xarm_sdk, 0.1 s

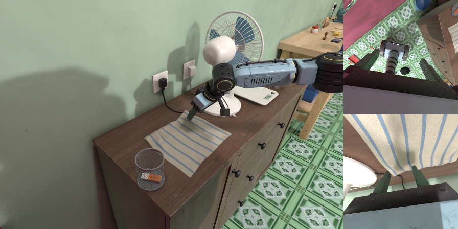R 523 -649 865, 32 -32 -89, 71 71 0, 59. L 421 -31 1201, 0 0 -100, 0 -100 0, 110. Camera 626 23 1337, -1 -81 -58, -100 0 2
right.set_servo_cartesian([523.2, -648.6, 865.2, -179.9, 26.8, 135.2])
right.set_gripper_position(454)
left.set_servo_cartesian([420.7, -31.3, 1201.1, 180.0, 0.0, 0.1])
left.set_gripper_position(850)

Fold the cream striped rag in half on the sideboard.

right.set_servo_cartesian([485.1, -649.3, 863.8, -180.0, 18.7, 135.1])
right.set_gripper_position(357)
left.set_servo_cartesian([420.9, -31.4, 1201.0, 180.0, -0.1, 0.1])
